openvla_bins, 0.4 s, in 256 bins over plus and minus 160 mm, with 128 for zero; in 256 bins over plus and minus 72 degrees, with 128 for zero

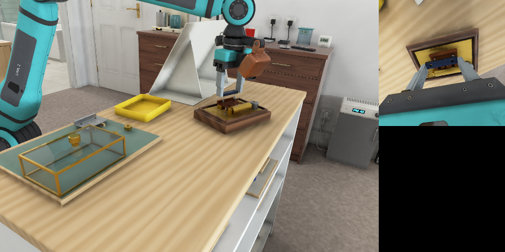R 121 -108 816, -5 91 42, 79 -23 57, 71. Camera 334, 5 -90 -42

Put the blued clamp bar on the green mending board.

56 136 95 129 117 123 149
